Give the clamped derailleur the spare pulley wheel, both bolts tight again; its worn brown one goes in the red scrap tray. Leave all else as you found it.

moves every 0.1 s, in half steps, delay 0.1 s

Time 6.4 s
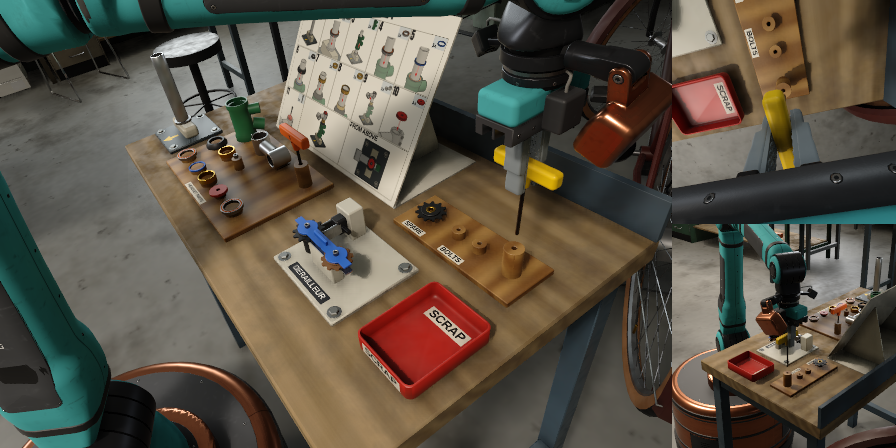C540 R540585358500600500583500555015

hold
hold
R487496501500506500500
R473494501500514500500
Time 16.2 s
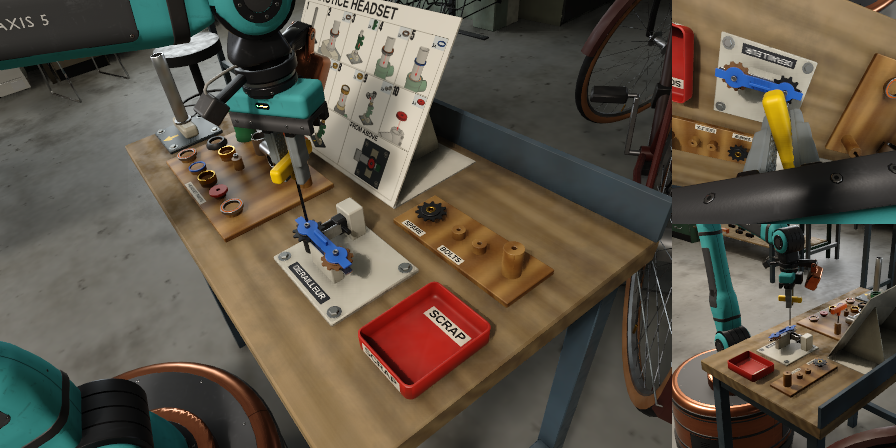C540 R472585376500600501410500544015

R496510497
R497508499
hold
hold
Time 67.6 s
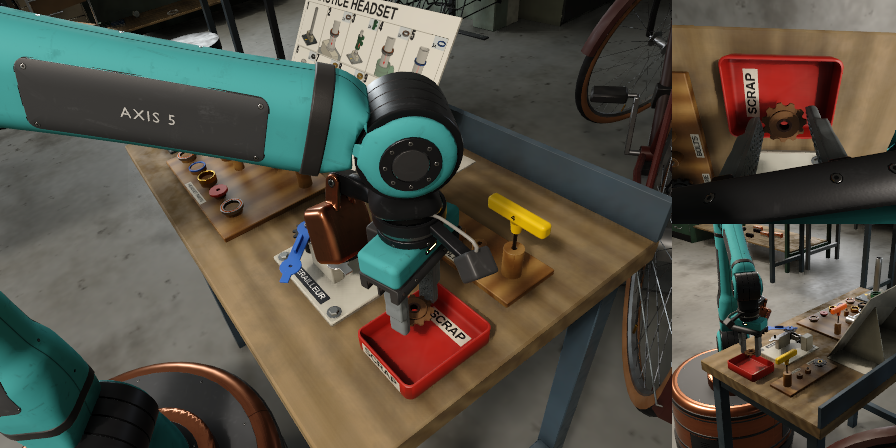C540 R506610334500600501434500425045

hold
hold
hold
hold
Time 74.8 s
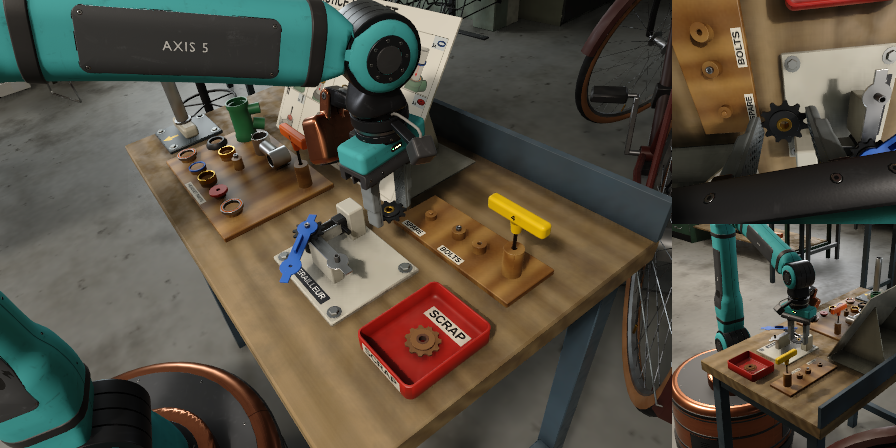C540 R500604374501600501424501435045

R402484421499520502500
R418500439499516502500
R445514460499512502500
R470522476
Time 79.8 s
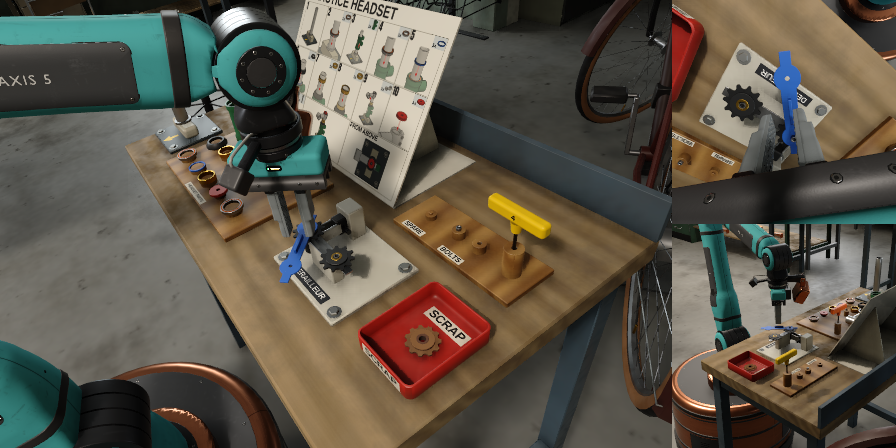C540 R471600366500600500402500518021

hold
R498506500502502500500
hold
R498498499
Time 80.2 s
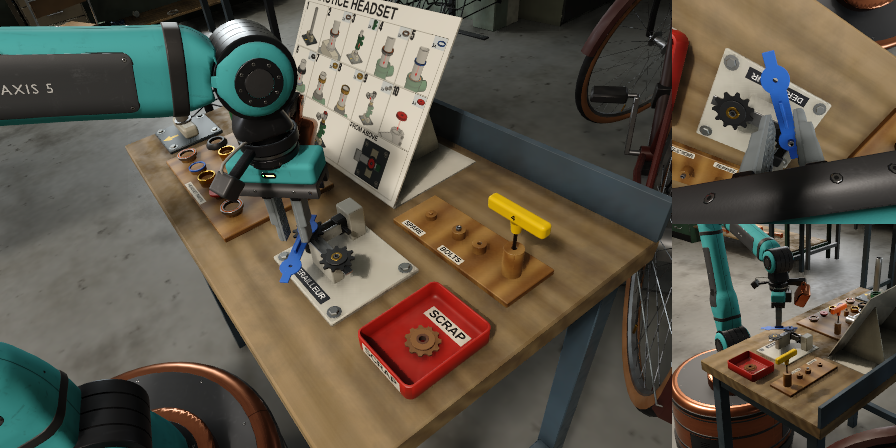C540 R470603366500600500403500525021

hold
hold
R498506501
R498512501
R500518500
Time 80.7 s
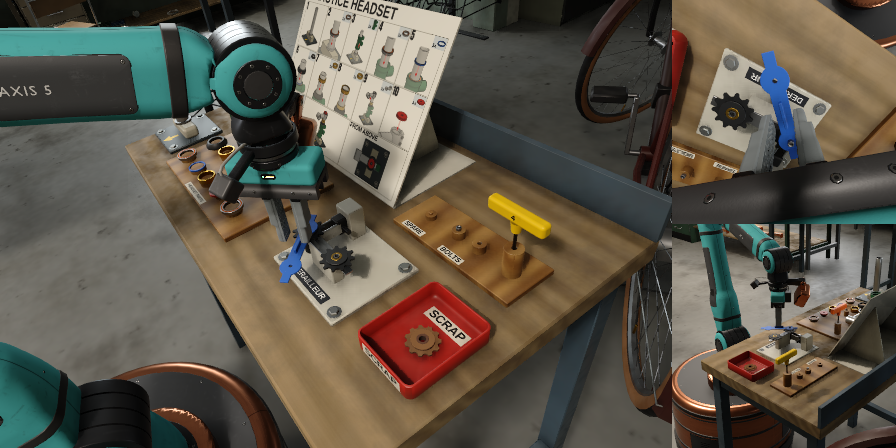C540 R469603366500600500403500525021

R500518500
hold
R498506501
hold
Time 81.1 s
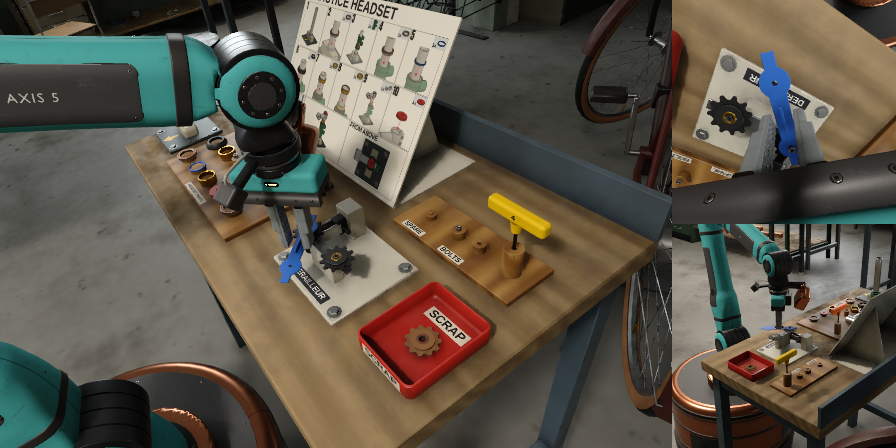C540 R470606366500600500403500525021

R498500501
R498500501500500500480
hold
hold
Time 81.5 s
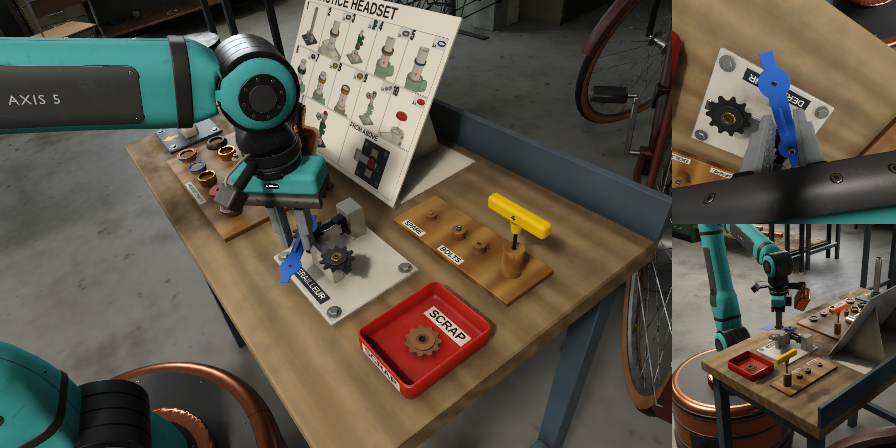C540 R470606367500600500403500525012

R498498499
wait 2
R498496499496500501500
R498494499492500502500
R502492499492492502500
R506494498494476502500
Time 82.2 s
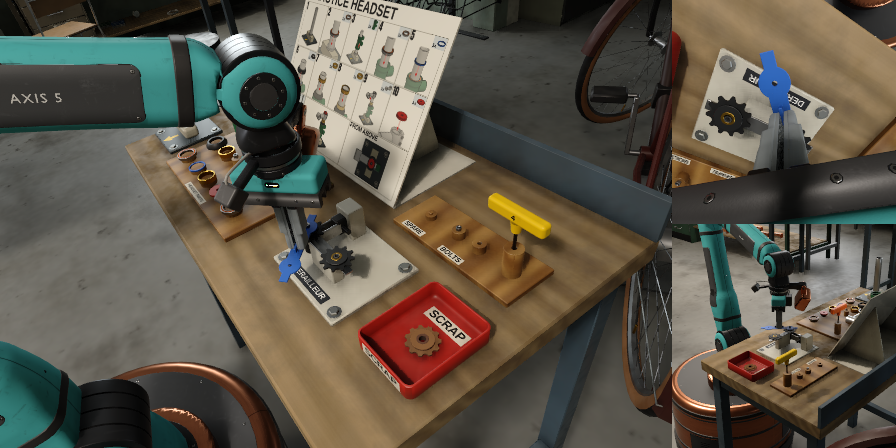C540 R470606367500600499403500526003

R510494497498464501500
R512496497500456500500
R514496498500454500500
R514496498500452500500
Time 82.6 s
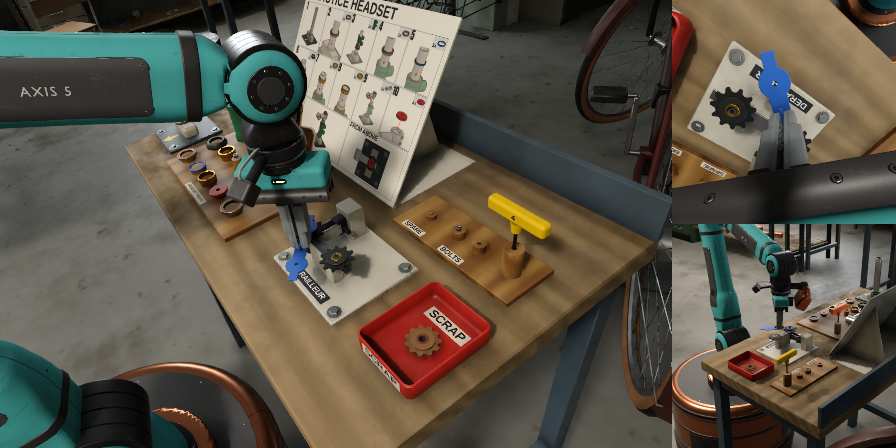C540 R471606366499600496400500510003

R514496499500452500500
R514496500500452498500
R512496501500454498500
R514496502500454500500
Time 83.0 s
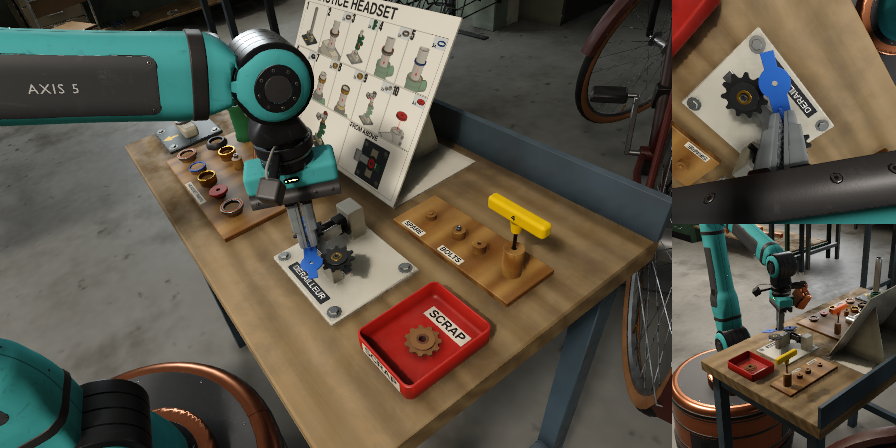C540 R474606366500600496401500483003

R514496503500452500500
R513496506500452500500
R512494507500454500500
R509494504500466500500
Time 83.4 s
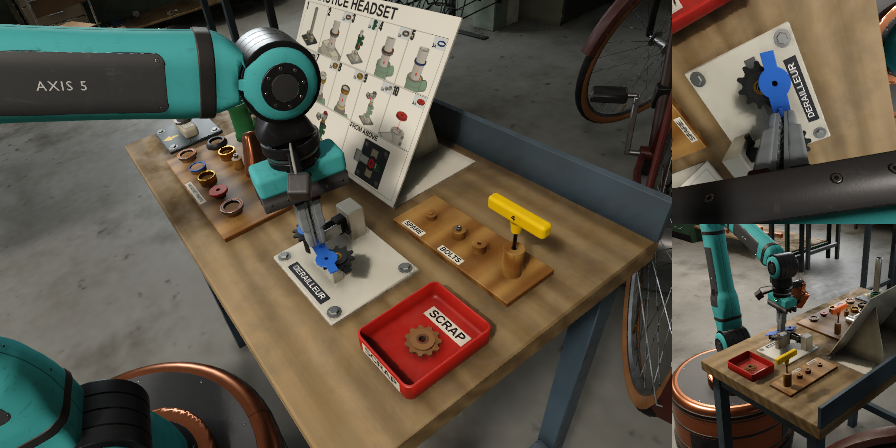C540 R476606367502600496409500458003

hold
hold
hold
hold
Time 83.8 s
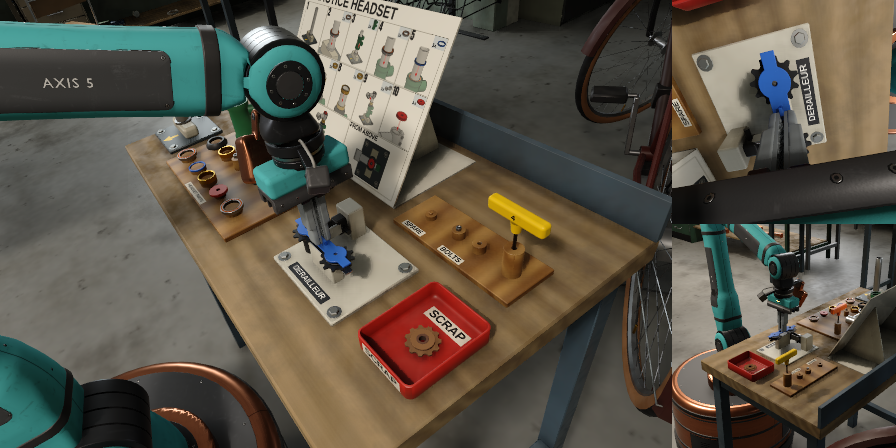C540 R477606368502600496416500445003

hold
hold
R498498499500500500500
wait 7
R498498499500500500515
R498498499500500500513
hold
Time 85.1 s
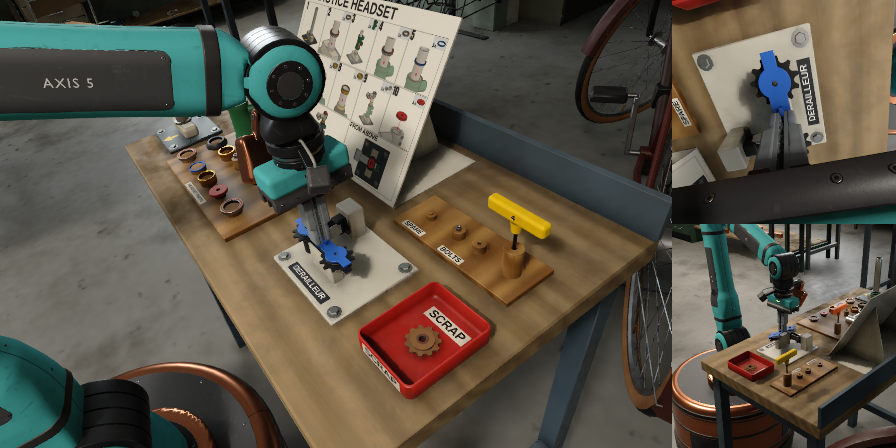C540 R477606368502600497417500445009

hold
R498496499
R500482500
R503470502
R527464506
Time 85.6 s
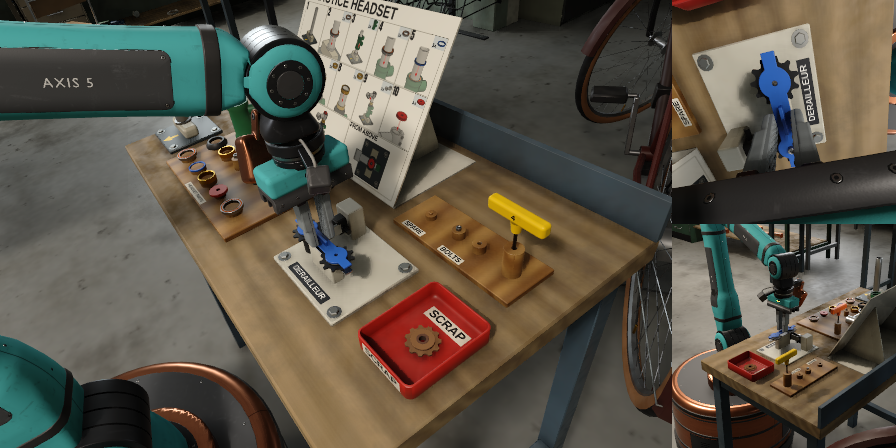C540 R477605368502600497417500445016

R557472508502500501505
R593492518
R621510523502500501497
R636522529502500501500
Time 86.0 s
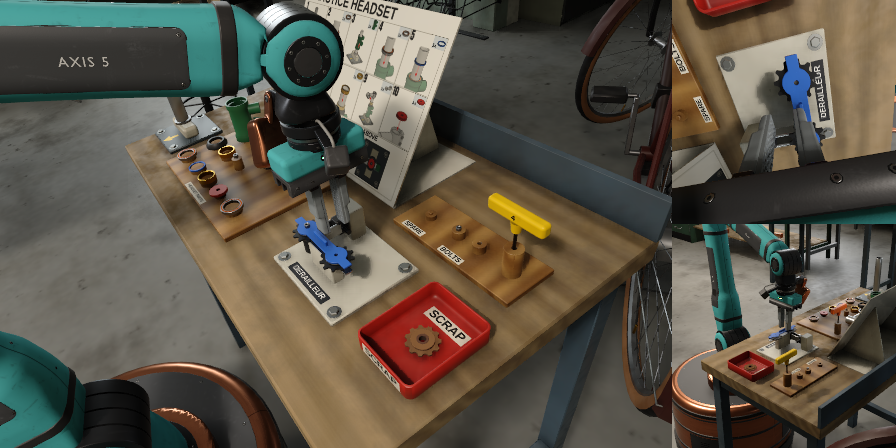C540 R485601369502600497417500445021

R641528530504500501500
R639530529
R636532527504500501500
R618536520
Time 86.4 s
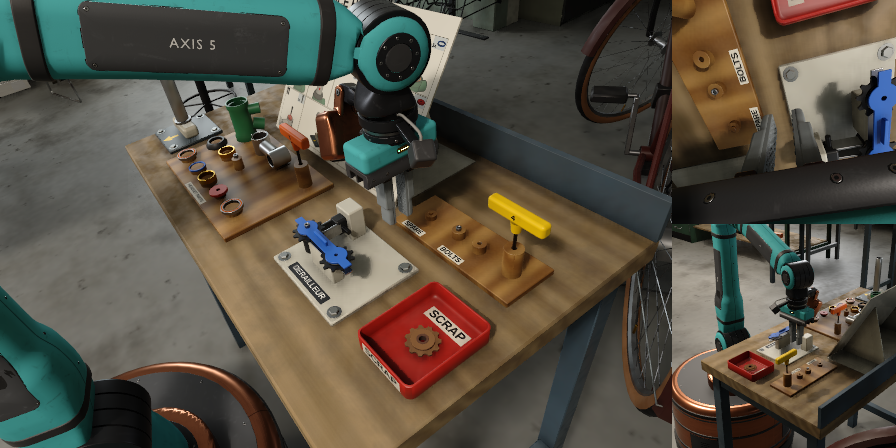C540 R507605374500600499417500445018

R595540515
R560538511
R532534507
hold
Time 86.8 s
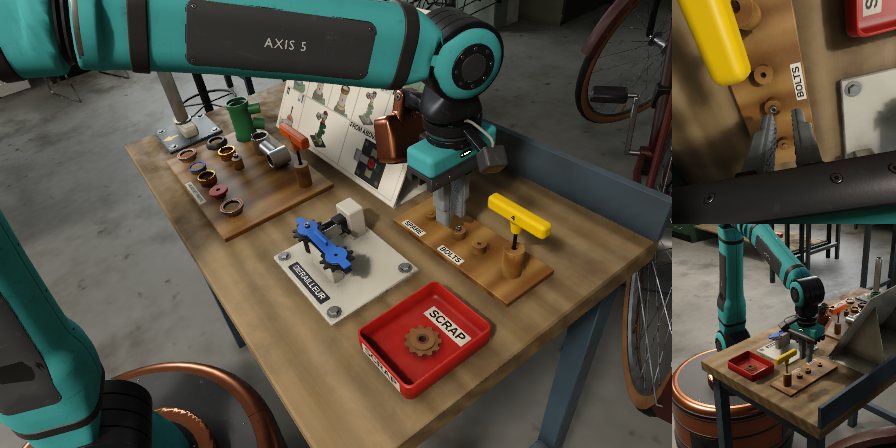C540 R524611377500600500417500445018

R502510501
hold
hold
hold
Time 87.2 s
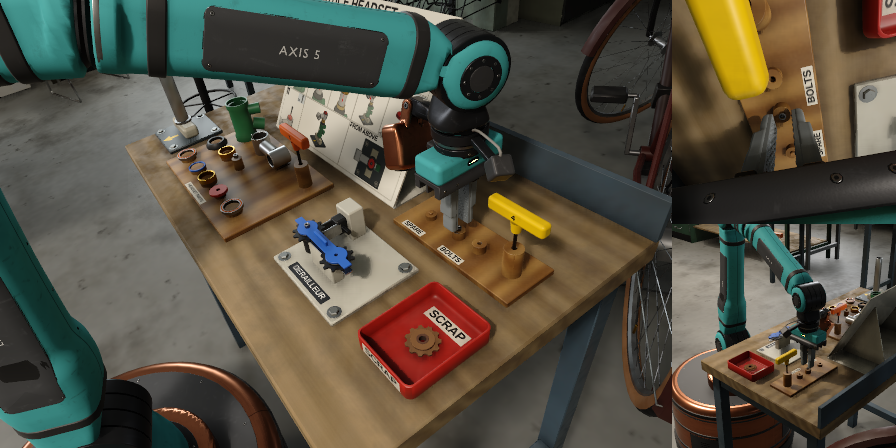C540 R526614377500600500417500445018

R498504499
R500510500
R500516500
R501516503
R501512503
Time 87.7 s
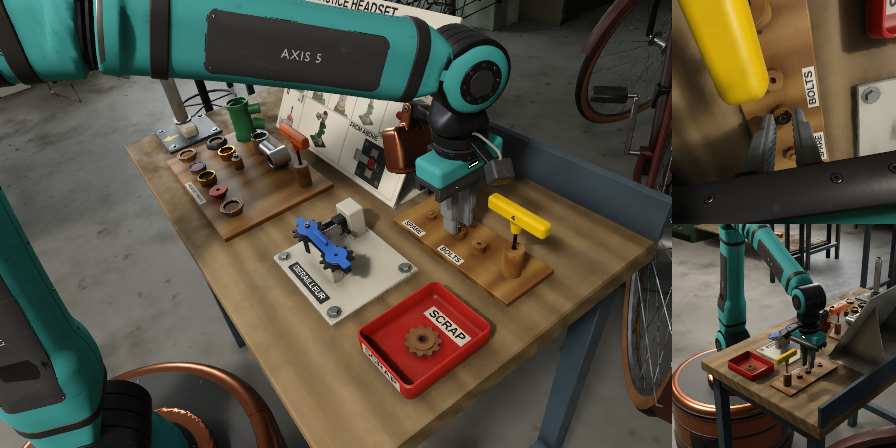C540 R526616377500600500417500445018

hold
hold
R498500499500500500482
hold
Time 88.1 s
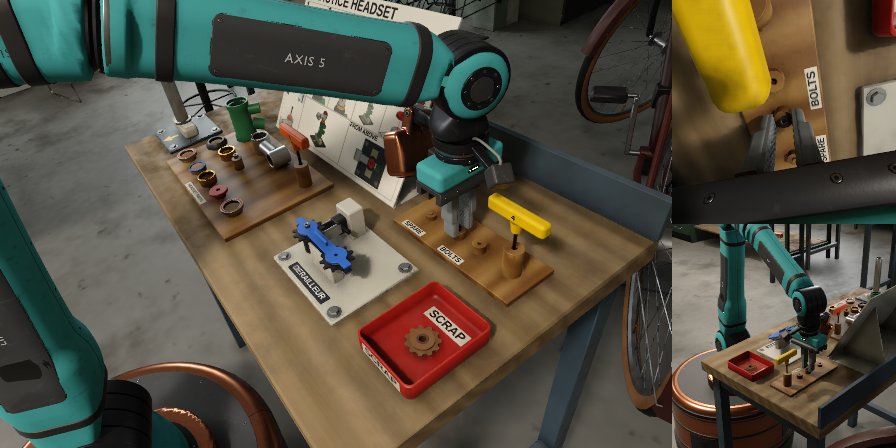C540 R526617378500600500417500445018

hold
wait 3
R498486499
R496470499500498500500
R483448496500490500500
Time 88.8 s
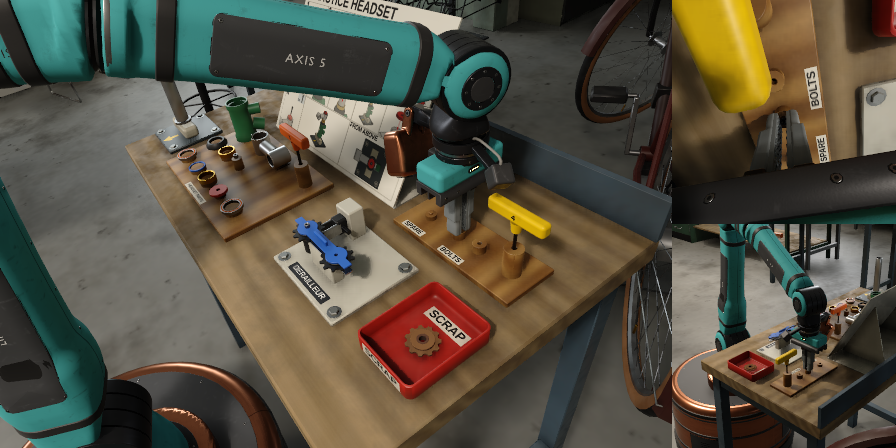C540 R526617378500600500417500445007

R463436490500476500500
R437440479500460500500
R414452469500446500500
R397460458500436500500
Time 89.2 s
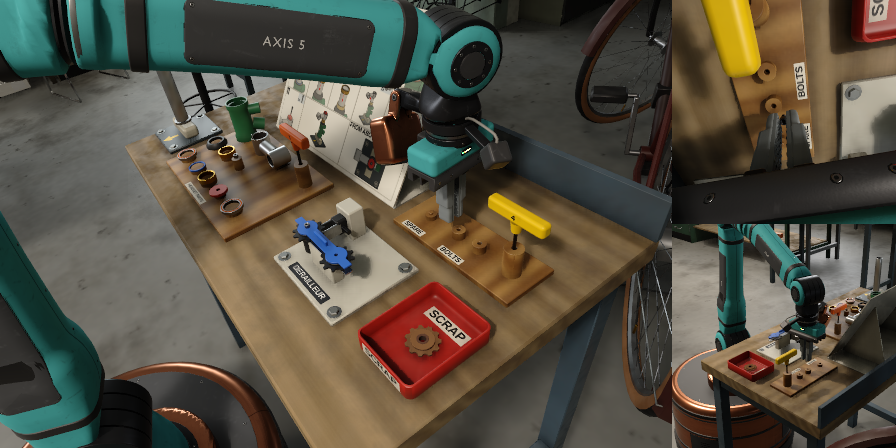C540 R522609377500600500423500436007

R390464452500430500500
R386464450500426500500
R388468451498426501500
R393468454498428501500
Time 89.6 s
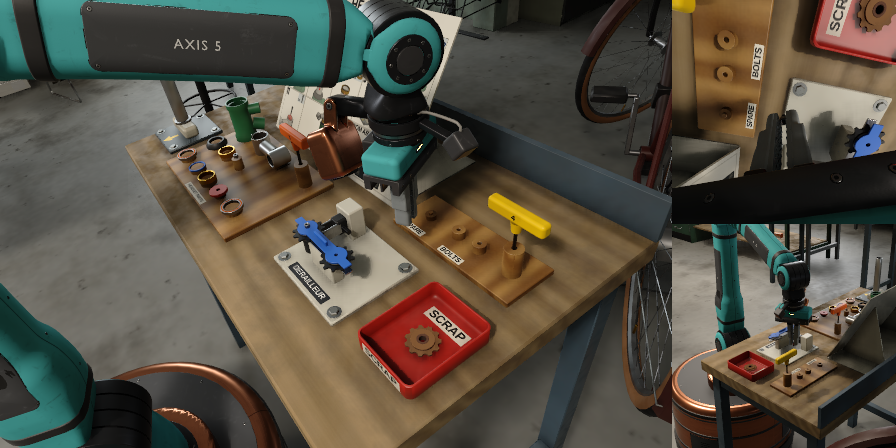C540 R505603370501600500452501412007

R399470455498432501500
R412484464501442502500
R429502471500452502500
R454516483500470502500
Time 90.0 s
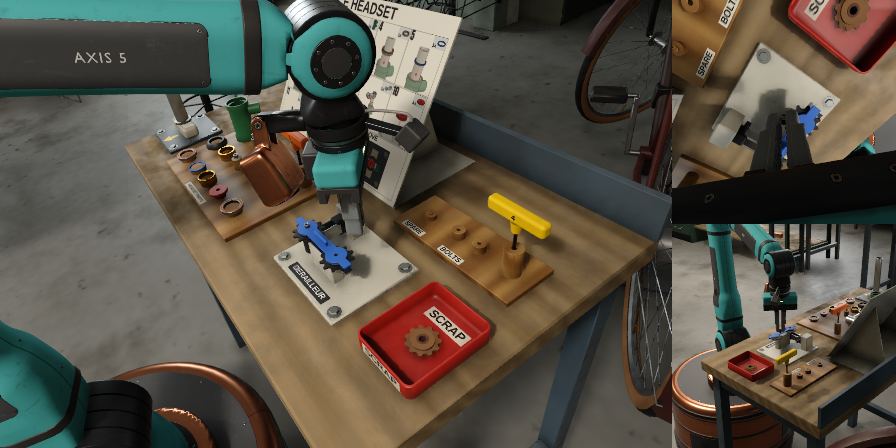C540 R489599362501600500489500401007

R471522489498484500500
R486516496
hold
hold
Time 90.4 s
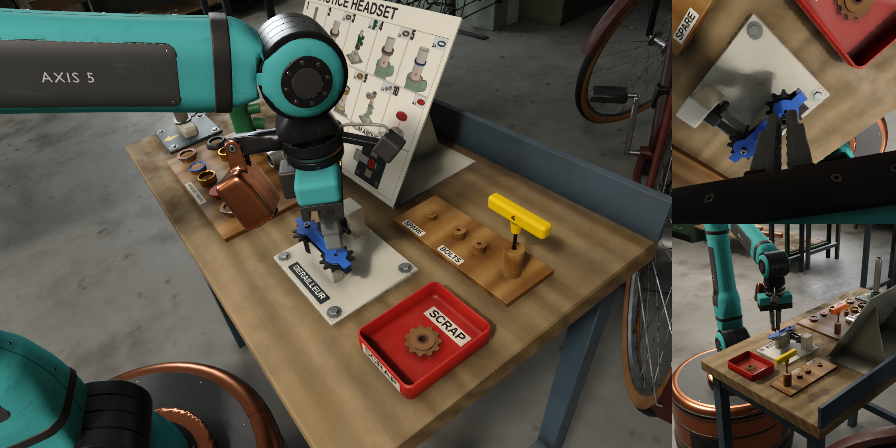C540 R483602360500600500502500400007

hold
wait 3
R498504498
R498510498
R498512496
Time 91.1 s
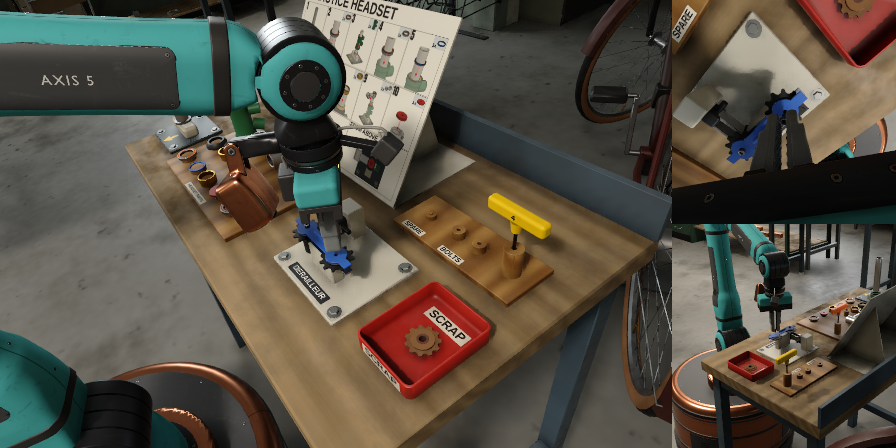C540 R482602360500600500502500400007

R498510498
R498510498
R498510498
hold
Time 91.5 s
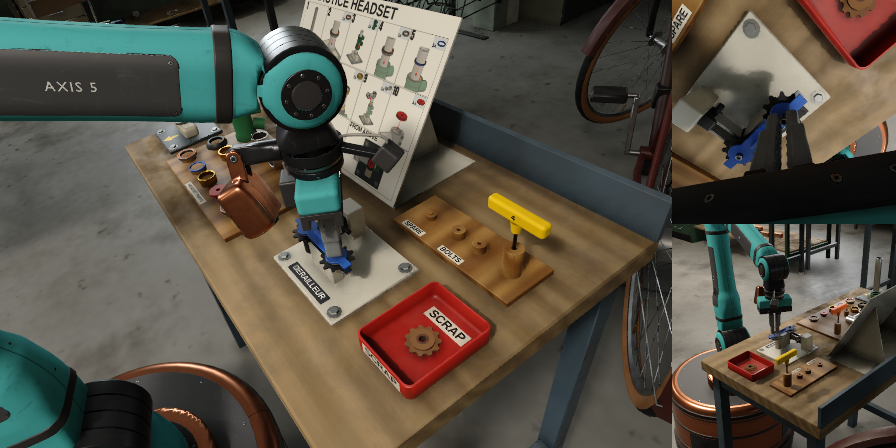C540 R482604360500600500502500400007

hold
hold
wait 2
R498502500
R498504500500506500500
